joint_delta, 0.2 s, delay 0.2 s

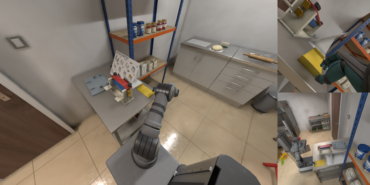R joints 66 61 -14 77 -91 -68 49, 352 -452 41, 42 1 -91, 91 0 42, 26, tips 12 19 105, 18 58 105, 3 58 105. Torso joints 583. Base. Head -43 47. Camera -3 102 716, 50 -47 -73, -69 -73 0

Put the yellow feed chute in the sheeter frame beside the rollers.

R497539509472514514489479t502518495i499489497m500493498 B500500500 E500500
